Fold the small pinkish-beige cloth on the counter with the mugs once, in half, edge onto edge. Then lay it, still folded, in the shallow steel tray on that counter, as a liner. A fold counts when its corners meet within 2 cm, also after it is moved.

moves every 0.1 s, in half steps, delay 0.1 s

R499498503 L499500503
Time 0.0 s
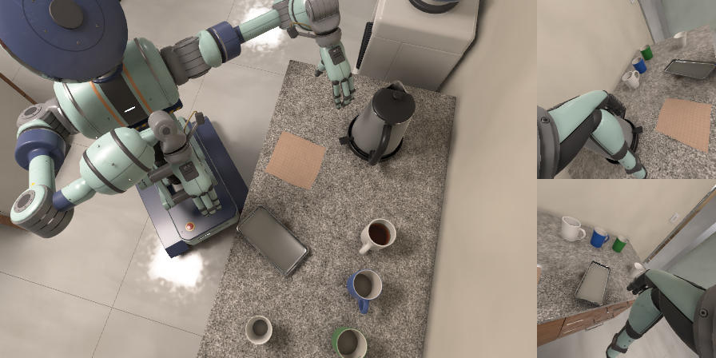C570 R455720322501600500549499413096t515488623i521606624m504606625r487607622e372684302 L538715393500600500451500587096t515512623i521394624m504394625r487393622e511723473

R499496503 L499496503
R499488503e500500496 L499486503e506476489
R497474503e500486496 L497474503e506464489
R497462503e502474495 L496462502e508454488
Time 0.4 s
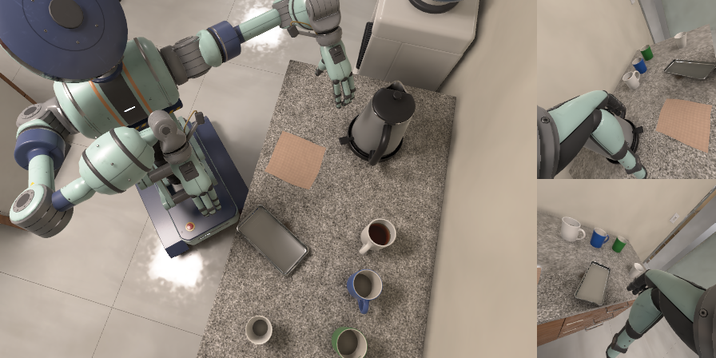C570 R455719322501600500549500413096t515488623i521606624m504606625r487607622e372683302 L538714393500600501451499587096t515512623i521394624m504394625r487393622e511722473

R497454503e502468495 L496454502e508446488
R499446503e501464497 L499446503e509440485
R499450503e501466497 L499450503e509444485
R499458503e502470495 L499456503e508448488
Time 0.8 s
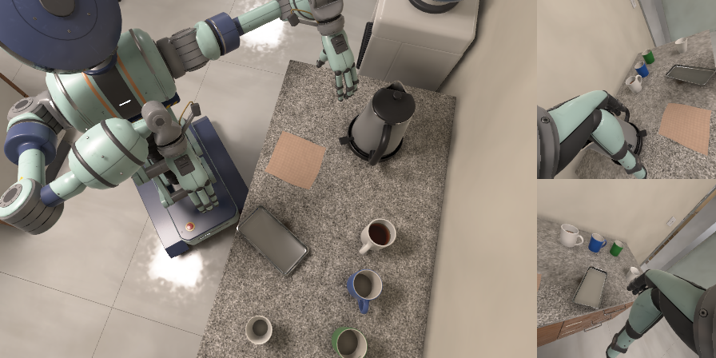C570 R455707322501600500549500413096t515488623i521606624m504606625r487607622e372672303 L538703393500600501451499587096t515512623i521394624m504394625r487393622e511711472

R499460503e502470495 L499458503e507446491
R497458503e502470495 L499458503e506446489
R498456505e502470495 L499456503e508446488
R500454504e502468495 L499454503e508444488
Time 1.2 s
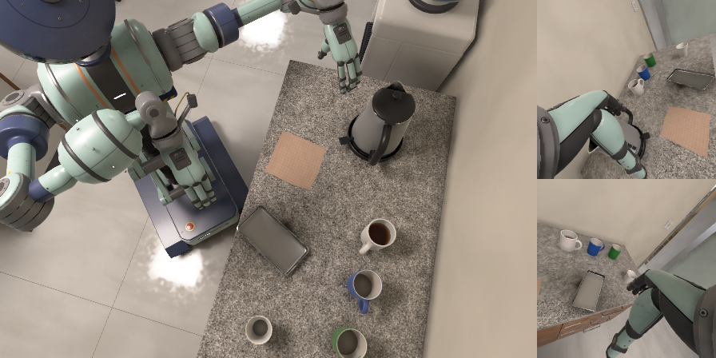C570 R455700322501600500549500413096t515488623i521606624m504606625r487607622e372665302 L538695393500600501451499587096t515512623i521394624m504394625r487393622e511705472

R499456503e502466495 L497456503e506444489
R497456503e500466494 L497456503e506444489
R497456503e500468494 L499456503e506444489
R499456503e502468495 L498456501e508444488
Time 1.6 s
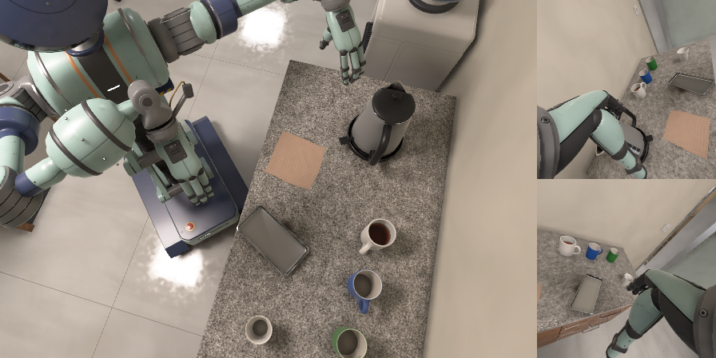C570 R455690322501600500549500413096t515488623i521606624m504606625r487607622e372656302 L538685393500600501451499587096t515512623i521394624m504394625r487393622e511695472

R499456503e502468495 L498454501e506444489
R499454503e502468495 L499454503e506442489
R497456503e502468495 L497456503e506444489
R498458505e502468495 L497458503e506446489
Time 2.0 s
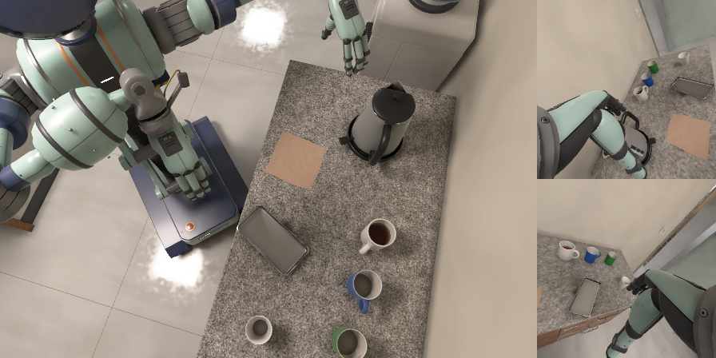C570 R455681322501600500549500413096t515488623i521606624m504606625r487607622e372646302 L538676393500600501451499587096t515512623i521394624m504394625r487393622e511686472

R498466505e501472493 L497464503e505448491
R499476503e503484492 L499476503e504458494
hold
R499498503
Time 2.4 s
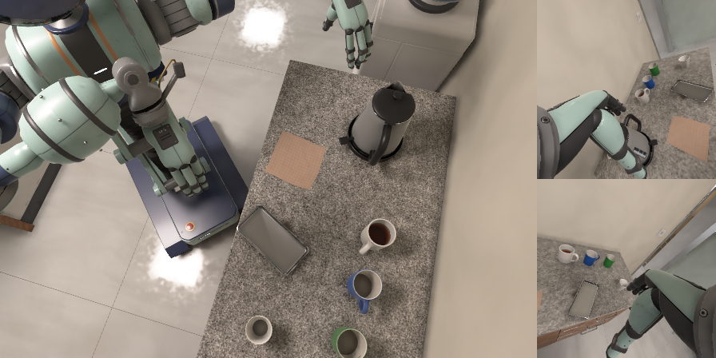C570 R455674322501600500549500413096t515488623i521606624m504606625r487607622e372638302 L538670393500600500451500587096t515512623i521394624m504394625r487393622e510678473

hold
hold
hold
hold
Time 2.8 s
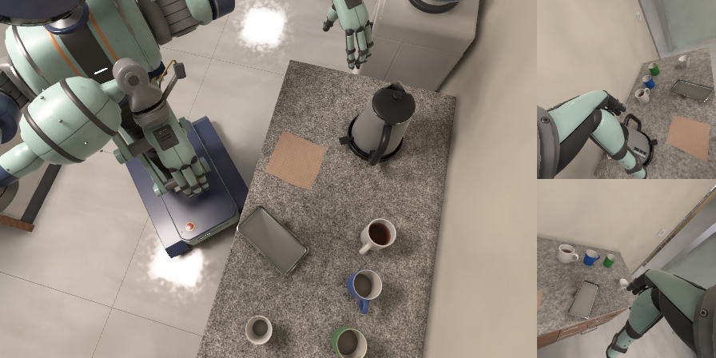C570 R455675322501600500549500413096t515488623i521606624m504606625r487607622e372638302 L538670393500600501451499587096t515512623i521394624m504394625r487393622e510678473

hold
Re502512495 Le512492482
hold
Le510492478
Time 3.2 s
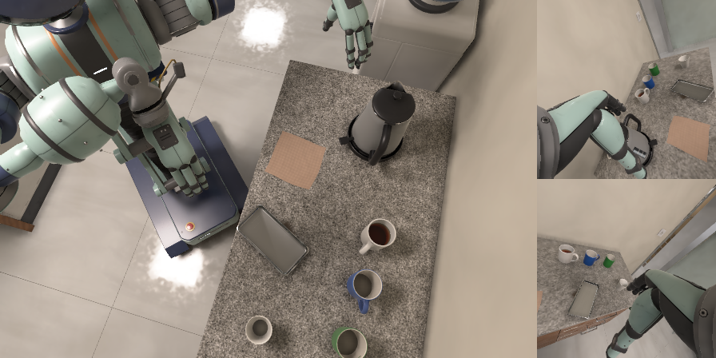C570 R455675322501600500549500413096t515488623i521606624m504606625r487607622e372638302 L538670393500600500451499587096t515512623i521394624m504394625r487393622e511678473

hold
Re502512495 Le511494480
hold
Le509492481
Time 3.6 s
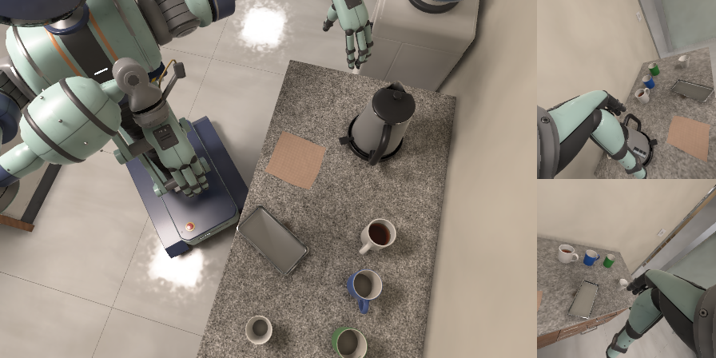C570 R455674322501600500548500413096t515488623i521606624m504606625r487607622e373638302 L538670393500600500451500587096t515512623i521394624m504394625r487393622e512680470

hold
Re502512495 Le510492483
hold
L497496503e508492484
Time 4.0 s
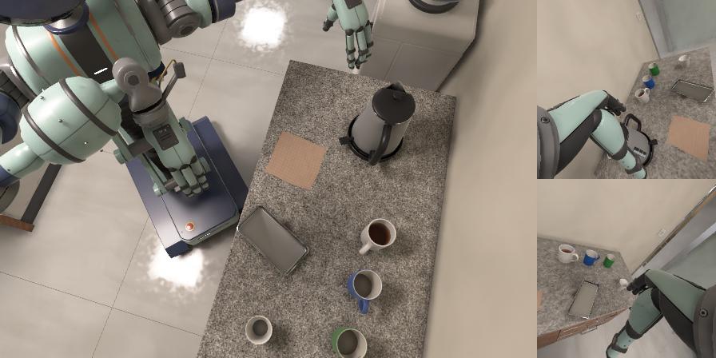C570 R455675322501600500548500413096t515488623i521606624m504606625r487607622e373639302 L538670393500600500451499587096t515512623i521394624m504394625r487393622e513682469

Le509492481
hold
Le507494491
Le509494485
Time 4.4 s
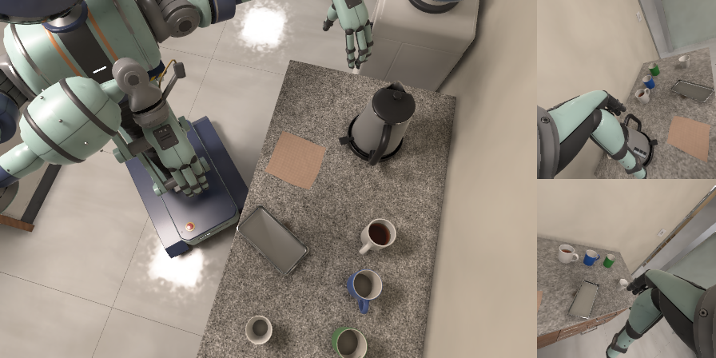C570 R455675322501600500549500413096t515488623i521606624m504606625r487607622e373638302 L538670393500600501451499587096t515512623i521394624m504394625r487393622e514684466

L498496505e509496481
Le508492484
L497498503e507494486
Le505492491
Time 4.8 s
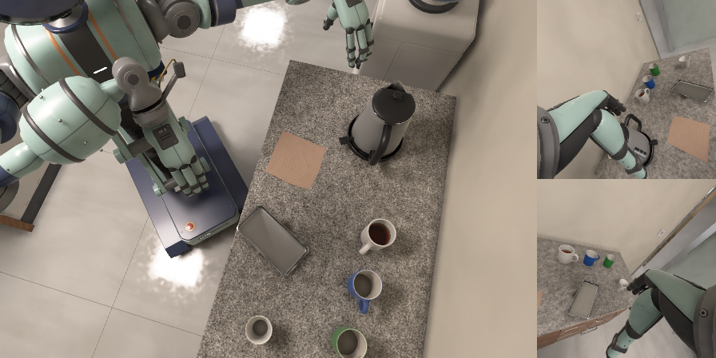C570 R455675322501600500548500413096t515488623i521606624m504606625r487607622e373638302 L538670393500600500451499587096t515512623i521394624m504394625r487393622e515687462

hold
hold
hold
hold
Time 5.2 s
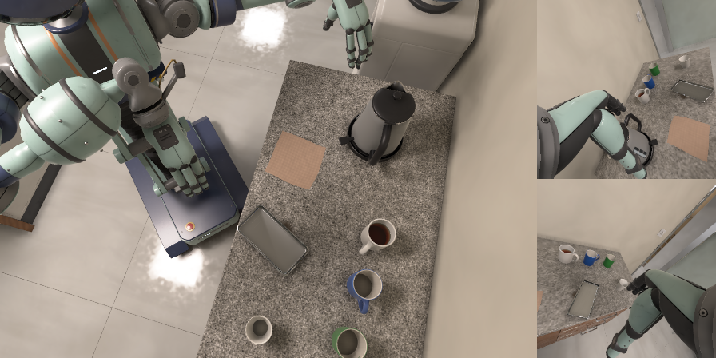C570 R455675322501600500549500413096t515488623i521606624m504606625r487607622e373638302 L538670393500600501451499587096t515512623i521394624m504394625r487393622e516688460

hold
Li499500500m500504500
Li498500500m500524497r500516501
Li496500500m501551480r500543492
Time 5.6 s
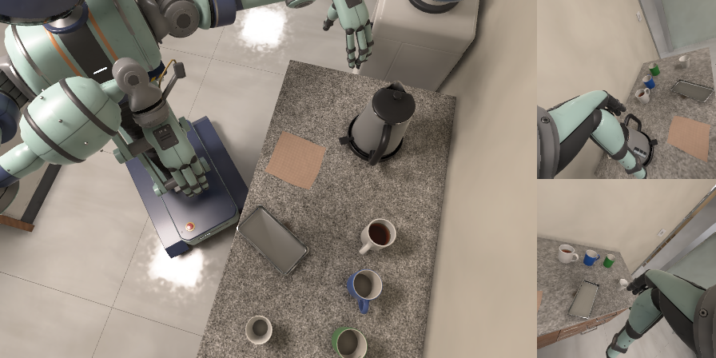C570 R455675322501600500549500413096t515488623i521606624m504606625r487607622e373638302 L538670393500600500451499587096t515512623i521394624m504396625r487394622e516688460

Li495500500m502555456r502562465
Lm502535456r503548448
Lm501512473
Lm501503492
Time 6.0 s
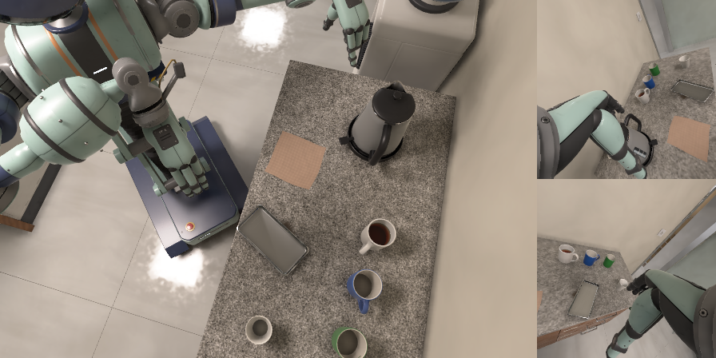C570 R455675322501600500549500413096t515488623i521606624m504606625r487607622e373638302 L538670393500600500451499587071t515512623i515396624m506455579r490460575e516688460

Lm500501495r500501493
Lr500500495
Ri499500500m500496500
Ri497500500m500476497r500484501
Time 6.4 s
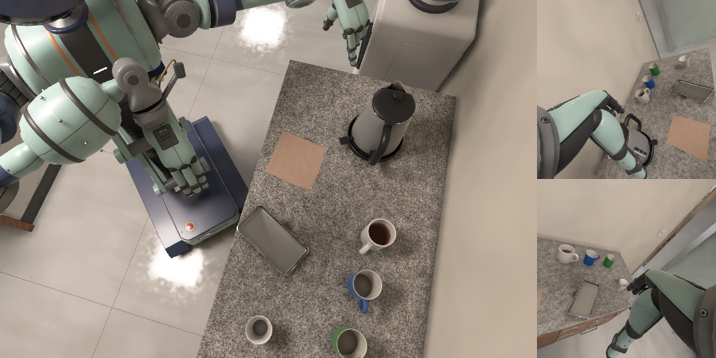C570 R455675322501600500549500413096t515488623i521606624m504606625r487607622e373638302 L538670393500600500451499587071t515512623i515396624m506456575r490460567e516688460

Ri496500500m501449480r500456492
Ri495500500m502445456r502438465
Rm502465456r503452448
Rm501488473r503478457
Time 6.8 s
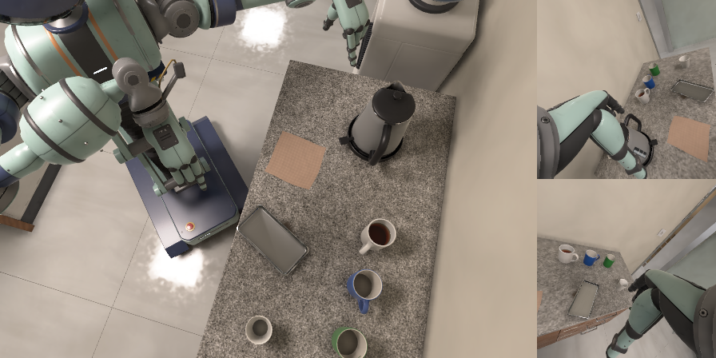C570 R455675322501600500549500413074t515488623i516605624m505549594r488550601e373638302 L538670393500600500451499587071t515512623i515396624m506456574r490460566e516688460

Rm501497492r501496479
Rm500499495r500499493
Rt500501500i500495501r500501496 L497500503t500499500i500501500
R510516502501494497500t500504501i500490502r500501497e496506495 L496518491493498503500t500496501i500504501e498506505
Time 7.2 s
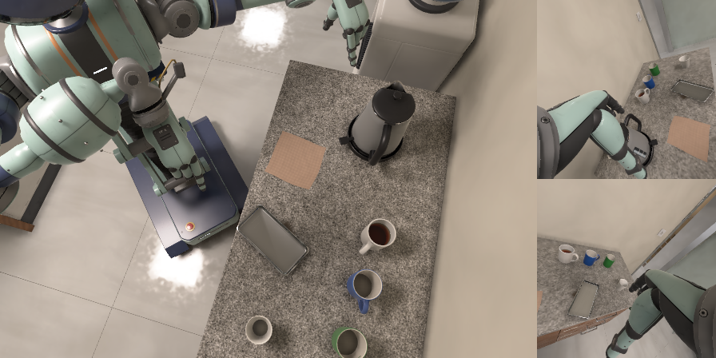C570 R455675322501600500549500413071t515488623i515604624m506544575r490539568e373638302 L538670393500600500451499587070t515512623i515397625m506456574r490460566e516688460

R526538500503488492500t500507501i500488501e494514492 L497546473479494507500t500493502i500507501e492544501
R537554495504484490500t500509501i500489500e499536483 L497568460473492509500t500491501i500507500
R543560495506480489500t500510501i500489500 L495574457472492512500t500489501i500506499
R545562494508478488500t500511500i500490500 L494574455473492509500t500489499
